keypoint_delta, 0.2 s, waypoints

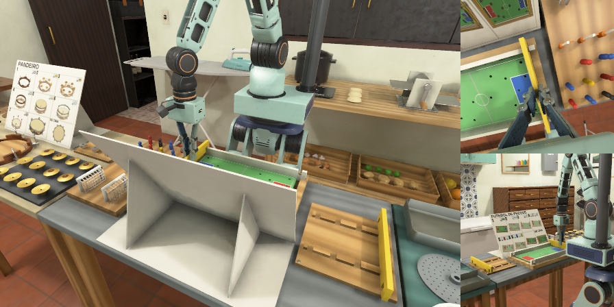R -123 406 688, 0 100 0, -91 0 42, 9. Base. Camera 1296, 1 50 86, 100 -1 0

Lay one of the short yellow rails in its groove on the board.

R500501500492501504508501497 B500500500
